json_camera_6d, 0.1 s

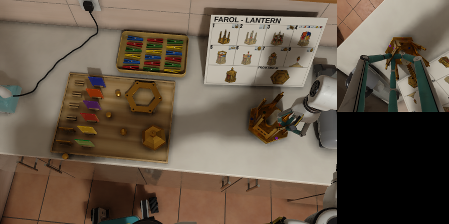R 419 46 1053, 0 34 94, -30 -90 32, 0, tips 0 -9 199, 4 3 199, -4 3 199. Base. Camera 2041, 0 -36 -93
{"arm": {"position": [0.419, 0.046, 1.053], "rotation": [-0.953, 0.287, -0.102, -0.304, -0.897, 0.322], "gripper": 0.000, "thumb": [0.000, -0.009, 0.199], "index": [0.004, 0.003, 0.199], "middle": [-0.004, 0.003, 0.199]}, "base": [0.000, 0.000, 0.000]}

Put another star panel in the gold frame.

{"arm": {"position": [0.419, 0.050, 1.066], "rotation": [-0.952, 0.287, -0.102, -0.304, -0.887, 0.348], "gripper": 0.009, "thumb": [0.000, 0.005, 0.194], "index": [-0.012, -0.007, 0.192], "middle": [0.012, -0.007, 0.191]}, "base": [0.000, 0.000, 0.000]}
